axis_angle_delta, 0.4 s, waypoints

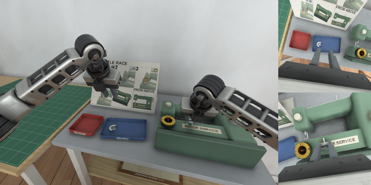R 563 -115 141, 44 -2 -90, -5 -100 0, 23. L 539 208 235, 41 -1 -91, -3 -100 0, 26. Camera 129 17 497, 85 16 -50, 18 -98 0

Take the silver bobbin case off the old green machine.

right position: 0.0 0.0 -1.0; gripper: 0.0
